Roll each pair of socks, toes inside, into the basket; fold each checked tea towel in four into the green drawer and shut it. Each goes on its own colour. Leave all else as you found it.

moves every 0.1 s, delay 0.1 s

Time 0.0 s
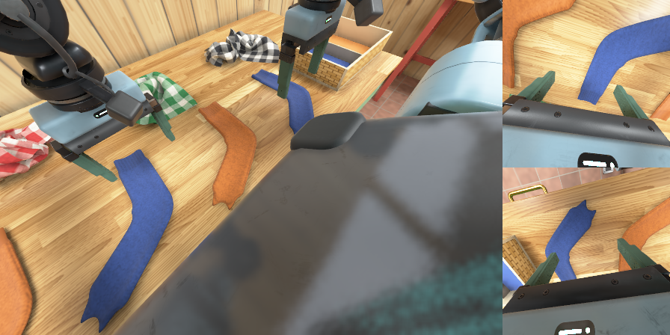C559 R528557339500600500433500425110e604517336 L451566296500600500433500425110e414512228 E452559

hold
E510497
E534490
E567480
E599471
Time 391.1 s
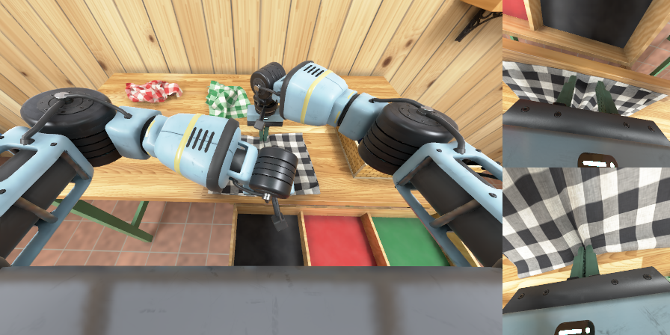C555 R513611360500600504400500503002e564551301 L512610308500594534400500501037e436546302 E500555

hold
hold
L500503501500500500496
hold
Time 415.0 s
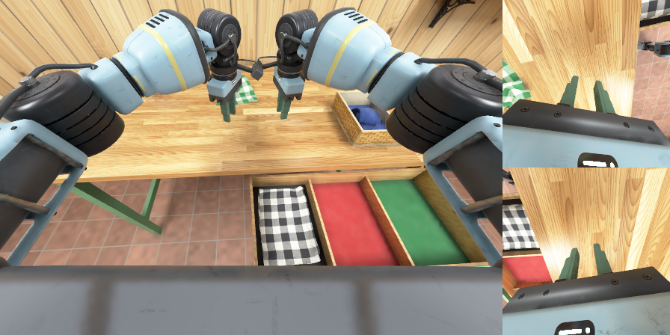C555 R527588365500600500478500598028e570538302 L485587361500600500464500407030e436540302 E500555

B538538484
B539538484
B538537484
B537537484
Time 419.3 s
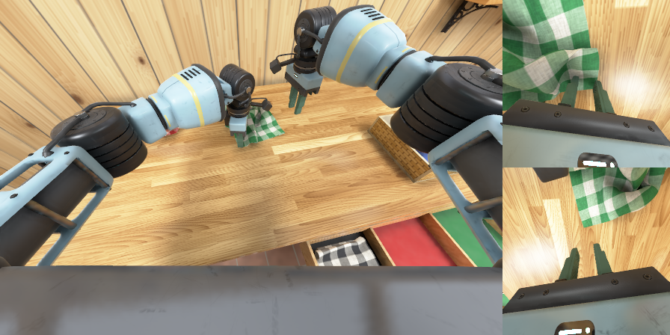C555 R538588371499600501461499592028e571537301 L493612357500600500494500400028e440553301 E500555

hold
hold
R500500501
L500503499500500500496
hold
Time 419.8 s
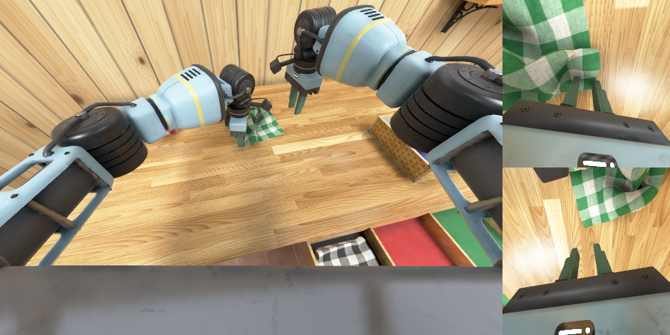C555 R538588371499600501461499592028e571537302 L493612357500600500494500400024e440553301 E500555

hold
hold
L500503500499500500497
hold
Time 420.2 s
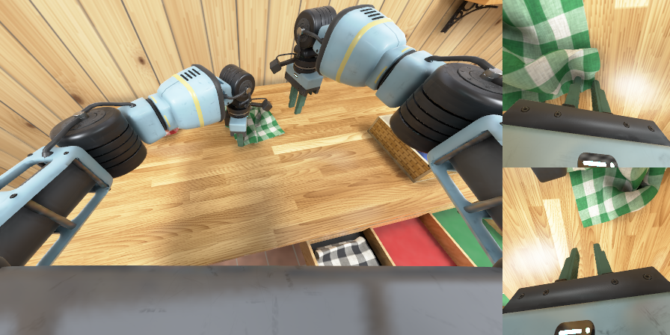C555 R538588371499600501461499592028e571537301 L493612357500600500494500400018e439553301 E500555

hold
hold
L500504500500500500496
hold
L499503499
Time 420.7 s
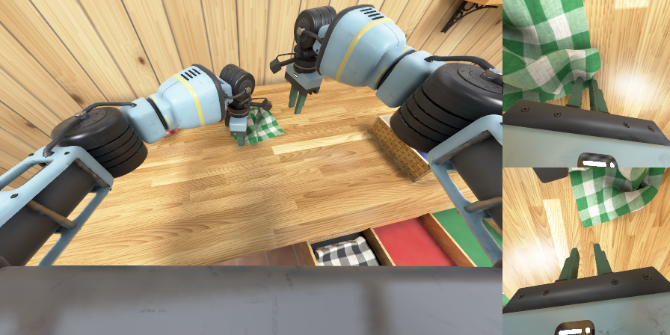C555 R538588371499600501461499592028e571537301 L493612357500600500494500400014e440553301 E500555

hold
L500503499499500500496
hold
hold
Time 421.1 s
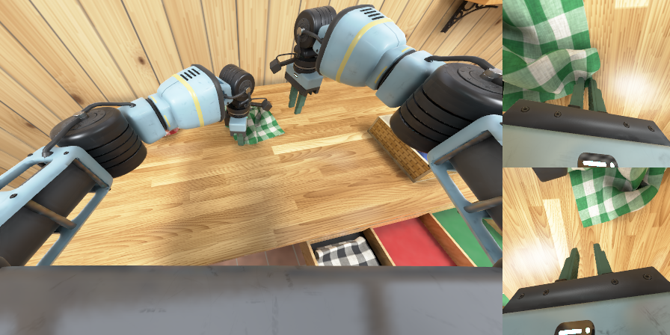C555 R538588371499600501461499592028e571537301 L493612357500600500494500400010e439553301 E500555

hold
L500504500500500500497
hold
L499503499500500501504
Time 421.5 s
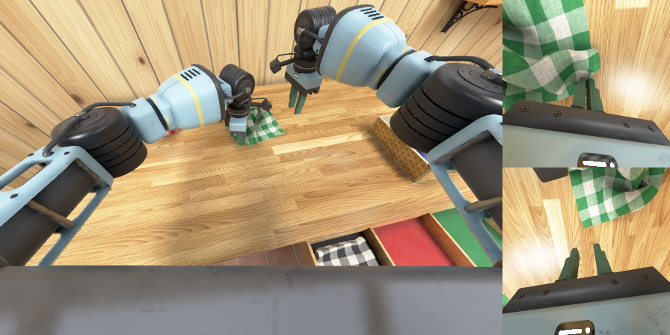C555 R538588371499600501461499592028e571537302 L493612357500600500494500400004e440553301 E500555

hold
L500503500499500500497
hold
hold
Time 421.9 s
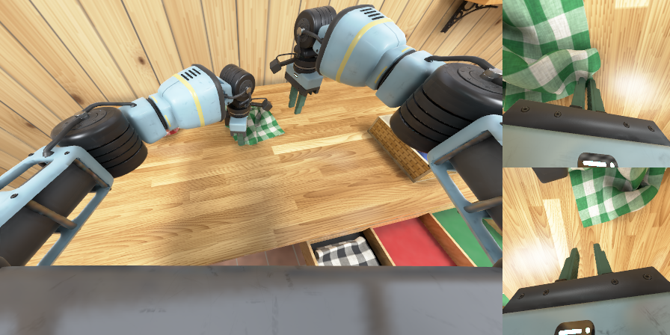C555 R538588371499600501461499592028e571537301 L493612357500600500494500400003e440553301 E500555

L499504499500500500504
L499503499500500500495
hold
hold
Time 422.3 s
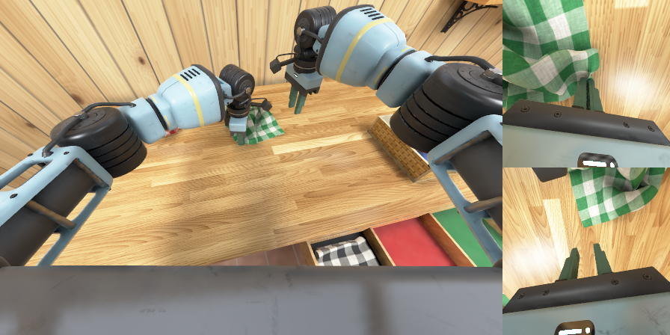C555 R538588371499600501461499592028e571537301 L493612357500600500494500400002e439553301 E500555

L500504500
hold
L500503499
hold
hold
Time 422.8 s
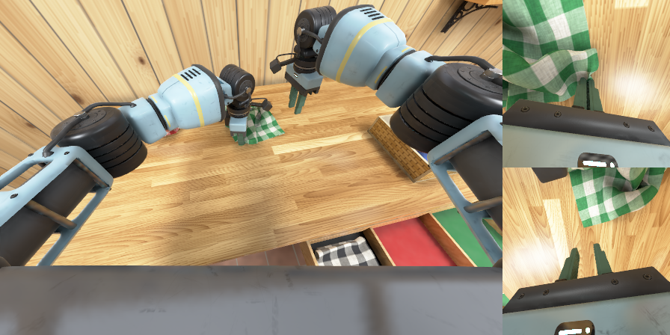C555 R538588371499600501461499592028e571537301 L493612357500600500494500400002e440553301 E500555

hold
R497505500499499500500 L496497499499498500500
R494510501499498500500 L493491499499497500500
R491513500500497499500 L489487498500495500500
R491512499500498499500 L486487496500494500500
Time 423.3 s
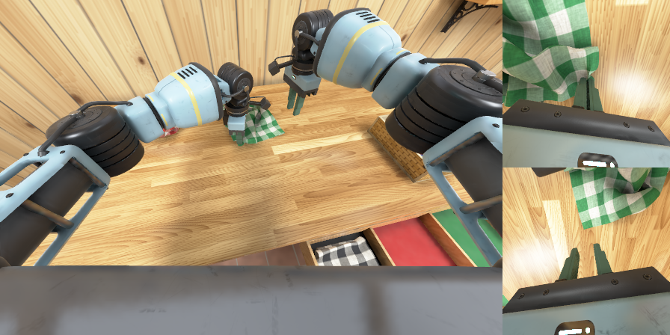C555 R537590371499600500460500592028e569538301 L491610356500600500497500400002e438552301 E500555

R491512498 L481490496500493500500
R492512499500499500500 L477493496499492501500
R493513500 L475496494499491501500
R493513500 L475496493500491500500
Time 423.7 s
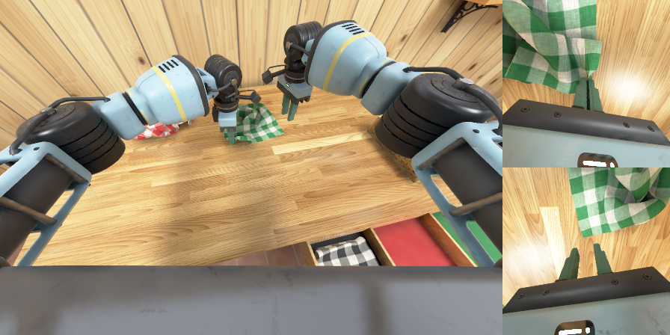C555 R533595371500600500458500591028e566541302 L484605355500600500507500400002e429551300 E500555

R492512499500499500500 L475497492500491500500
R492510498 L476498492500492500500
R496506499 L486499494500495500500
R499502500 L496500498
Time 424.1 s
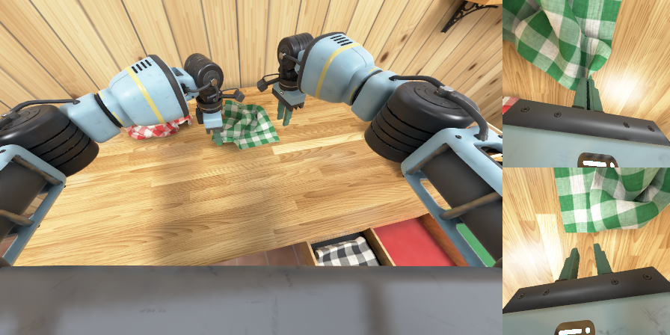C555 R530600370500600500457500590028e564544302 L473604351500600500520500402002e417551298 E500555

hold
hold
hold
R497502492500503500500 L500500501501499494500
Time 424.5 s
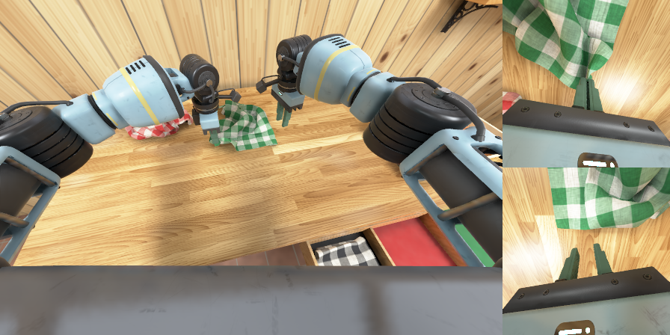C555 R530601370500600500457500590028e563544301 L472604351500600500521500402002e416551298 E500555

R494503484500507500500 L500500501503499488500
R493503481500508500500 L499500500504500486500
R492503482500508501500 L500500500504500486500
R492505484500508501500 L500500500503499486500
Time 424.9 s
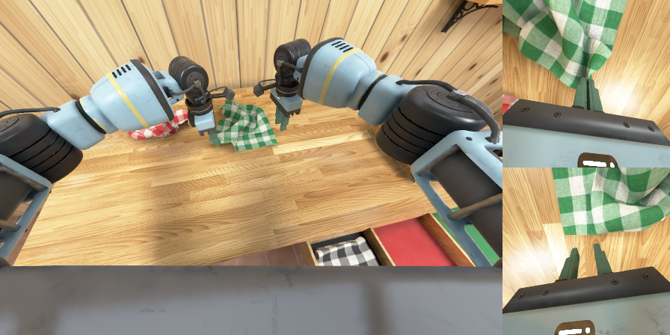C555 R527602365500600500464500593028e570545301 L471604351513599503522500402002e409554295 E500555

R492506486500507500500 L500500500503499486500
R491509487500504500500 L499500500504500486500
R492511489 L499500500504500487500
R494513492 L500500500502500490500
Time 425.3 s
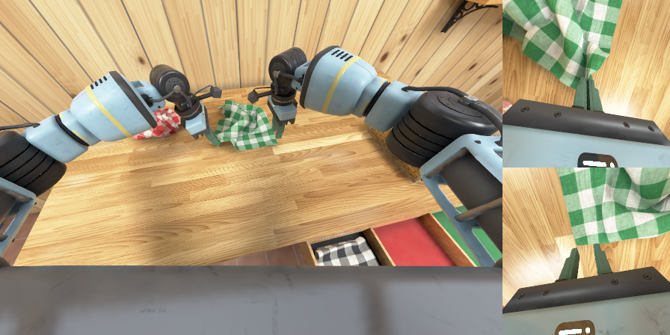C555 R524604358500600501473499596028e575547301 L471604351533594509522501403002e400558290 E500555

R496513495 L500500500501500495500
R498512498 L501500500501500498500
R499509500
hold
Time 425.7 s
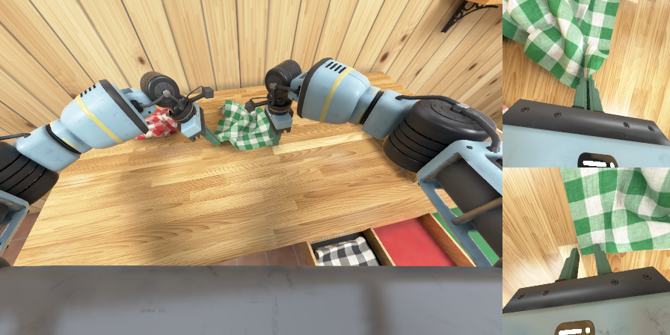C555 R522610356500600500473500596028e575549300 L471604351542590511522502403002e397561287 E500555

R500502500
hold
hold
hold
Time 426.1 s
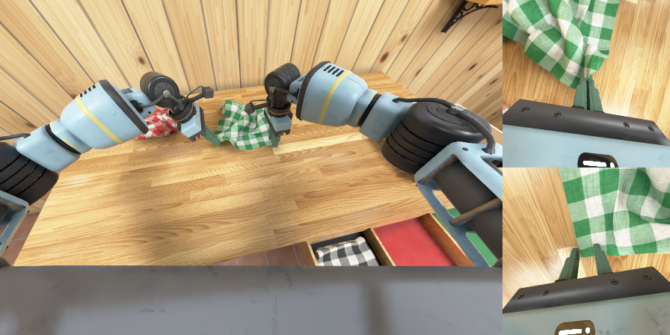C555 R522611356500600500473500596028e575550300 L471604351542590511522502403002e397561287 E500555

hold
R500501500
R500502500
R500503500
R500503500
R500503500
R500503500500500500497
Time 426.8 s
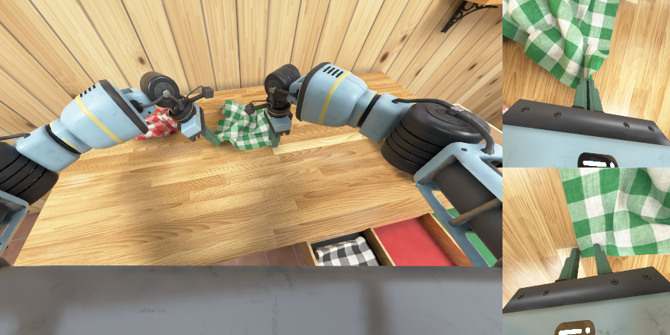C555 R522612356500600501473499596028e575551300 L471604351542590511522502403002e397561287 E500555

hold
R500504500499500500496
hold
R501503499500500500496
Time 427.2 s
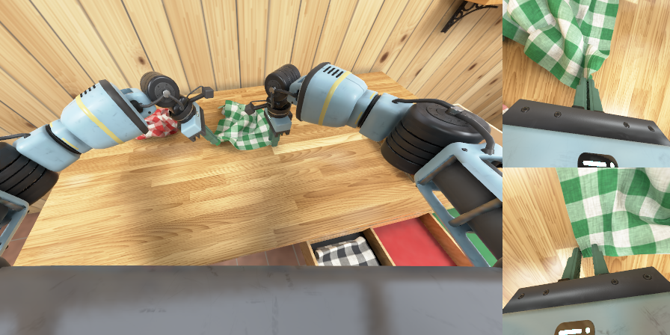C555 R522612357499600501473499596021e575551300 L471604351542590511522502403002e397561287 E500555

hold
R501503500499500499496
R500503500499500499500
R500504500500500500495
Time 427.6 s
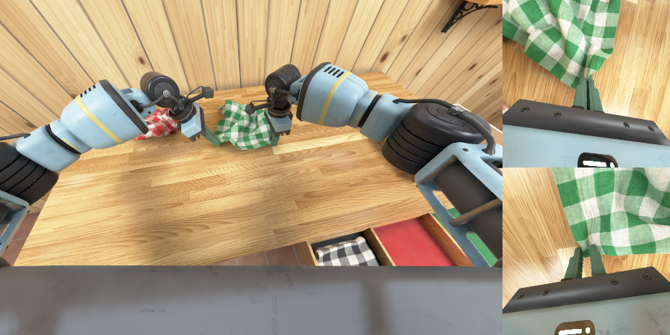C555 R522612356499600501473499596015e575551301 L471604351542590511522502403002e397561287 E500555

R500503500500500500500
R501503500500500500497
hold
hold
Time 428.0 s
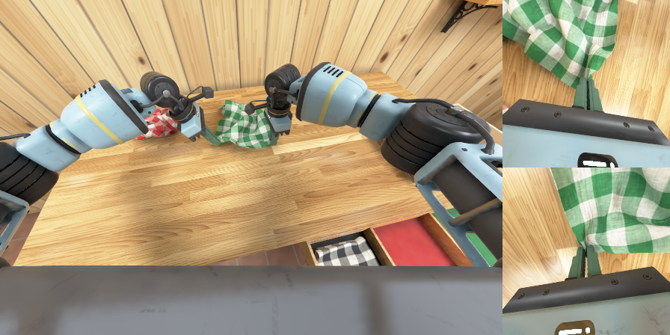C555 R522612356499600501473499596006e575551300 L471604351542590511522502403002e397561287 E500555

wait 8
R501503500
hold
hold
hold
R500503500499500499490
hold
R501503500500500500500
hold
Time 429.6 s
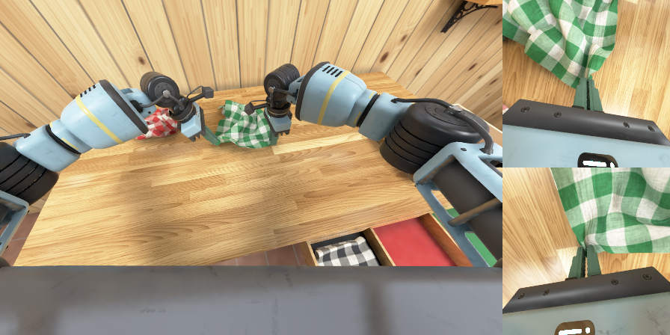C555 R522611356500600500473500596006e574550301 L471604351542590511522502403002e397561287 E500555

hold
hold
hold
hold
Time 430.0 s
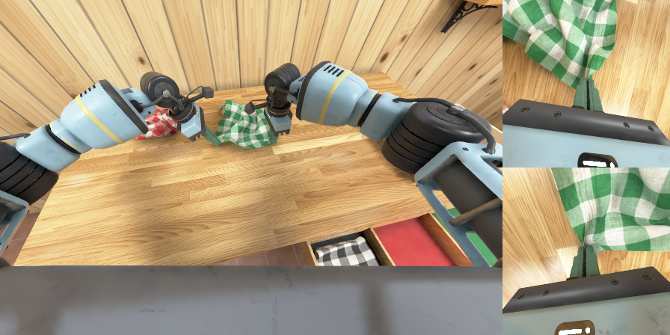C555 R522611357499600501473499596003e575550301 L472604351542590511522502403002e397561288 E500555

hold
R501504499
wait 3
R506486500500505500500 L496489499499503504500
R510467501501510500500 L493478498500505507500
R511456501503511501500 L494469499501505509500
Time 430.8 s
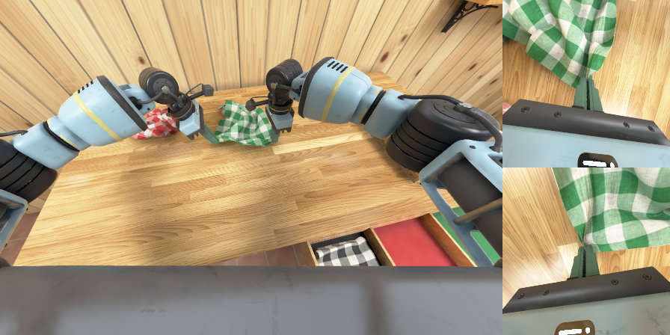C555 R523606356500600502478498598002e576549300 L470600351539591510519502402002e397559288 E500555

R509454500504508501500 L494467499502504510500
R507454500506505500500 L495462502504503510500
R507455500507504500500 L497460503506501511500
R509454499507503500500 L497458502507500511500
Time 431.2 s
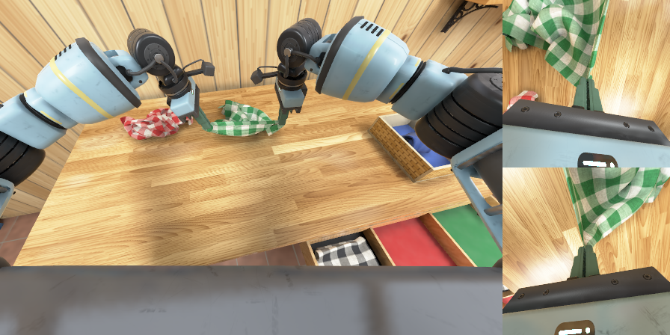C555 R526587357499600510488490599002e583539300 L468585351527596512513509401002e399550291 E500555

R512453498507503500500 L497457501507500511500
R514453498509503500500 L495457502508500510500
R516455498511503500500 L493456503510500509500
R516457498512503499500 L493456502512500508500
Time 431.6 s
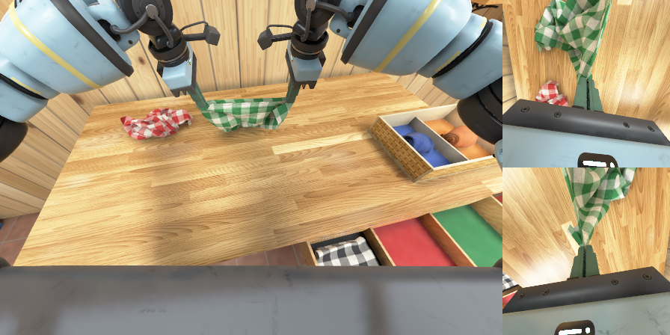C555 R529566355497597522492478597002e589530297 L469566351514596524510522403002e403538293 E500555

R517457499513503498500 L494455501513499508500
R518455500514503498500 L493454501513499508500
R518454500514504498500 L492454501513498508500
R517455500514504498500 L491453502514498507500
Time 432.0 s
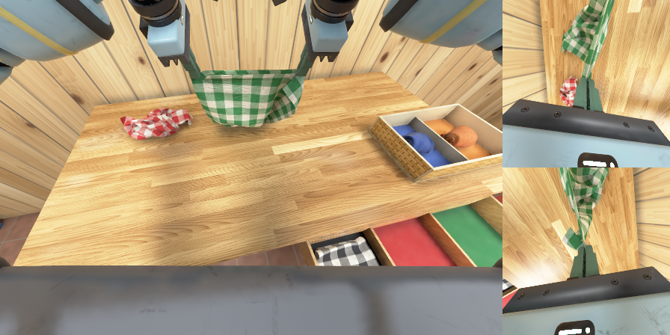C555 R532547354495591541494459591002e596522293 L470546351507591542506541409002e404528293 E500555

R517455500514504498500 L489452504514498507500e500472493
R517454502515505498500 L488451505514498507500
R516454505515505497500 L488452505514497506500
R515453506515505497500e504478489 L487453505515497504500
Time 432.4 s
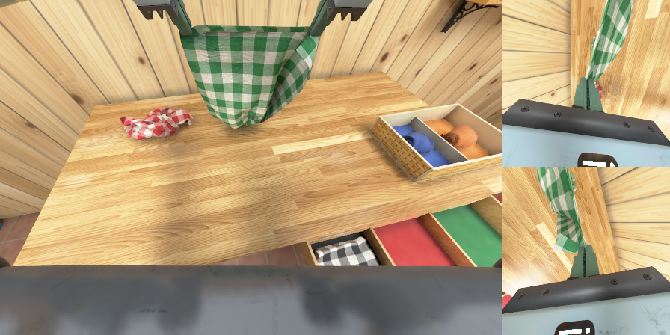C555 R534527353494580560497440580002e600514290 L471525352503580560501560420002e405516291 E500555

R513453505515505497500 L485452504516497503500
R513453503516505498500 L485452504516497503500
R514453503516506498500 L486451504516497502500
R515451504516506498500 L486450505516497502500
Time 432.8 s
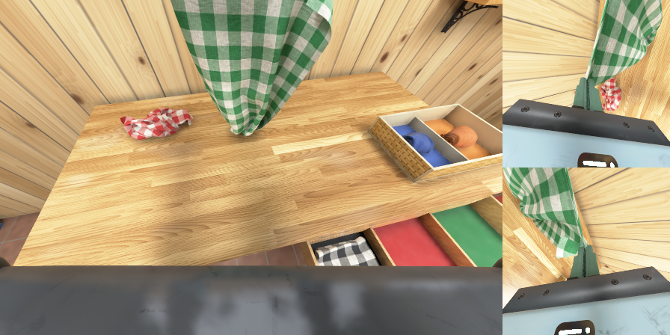C555 R534506354495564576498423564002e600506286 L471505353504564576499577436002e406509288 E500555

R514453504515506498500 L485454506515496502500
R514469504509505498500 L485471505510496501500
L485489503
hold
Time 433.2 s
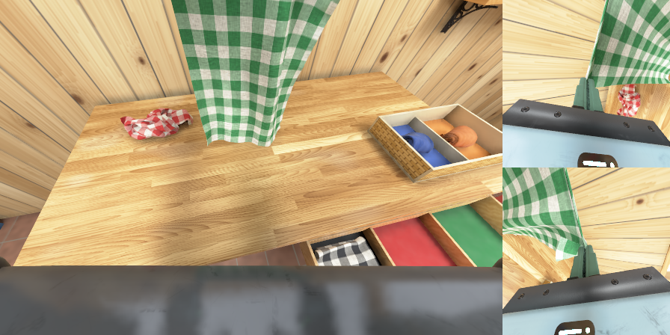C555 R534491354496551586499414551002e599500283 L471489353505550586499586450002e406503286 E500555

R515500504
hold
hold
hold
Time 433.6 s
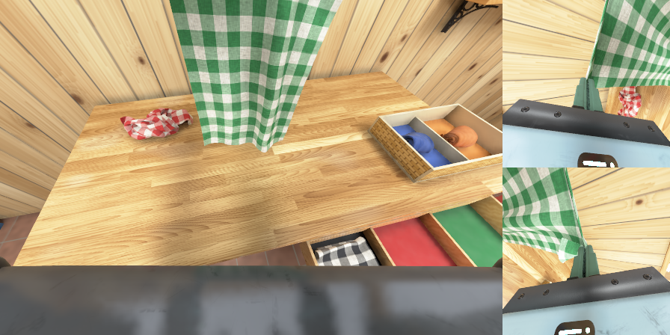C555 R534490354496551586499414551002e599500283 L471489353505550586499587450002e406503285 E500555

hold
hold
hold
hold
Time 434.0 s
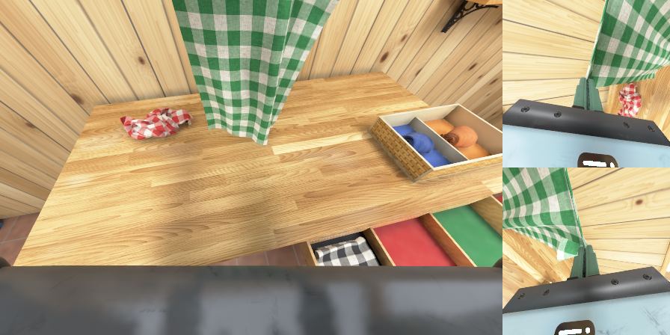C555 R534490354496551586499414551002e599500283 L471489353505550586499587450002e406503285 E500555

hold
R511500503 L489500504
R508500503 L493500504
R505500503 L496499504
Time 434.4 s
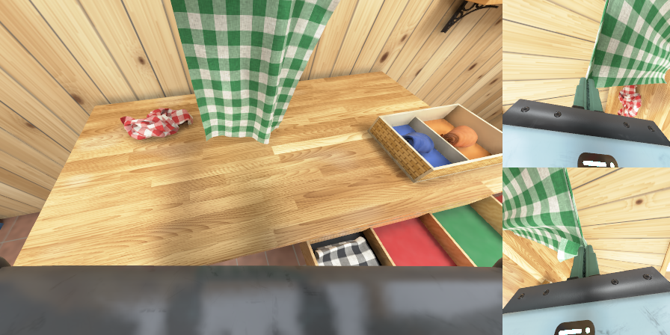C555 R534490354497551586499414551002e599500283 L471489354505550586499586450002e406503286 E500555

R502500502 L498499503
R502500502501503499500 L498500502500497501500
hold
hold
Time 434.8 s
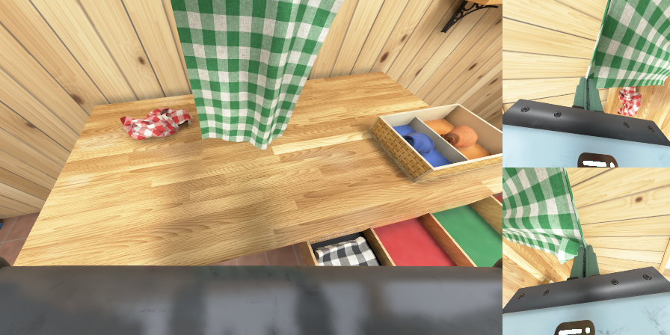C555 R533490355500550586500414550002e597499284 L472489354502550586499586450002e408502286 E500555

hold
R503500501
hold
hold
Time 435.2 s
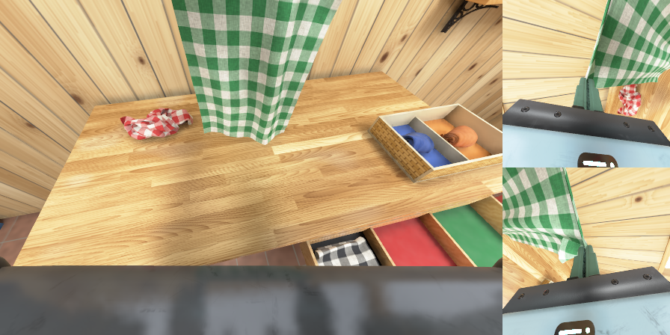C555 R533490355500550586500414550002e597499284 L472489354502550586499586450002e409502286 E500555

hold
hold
hold
hold
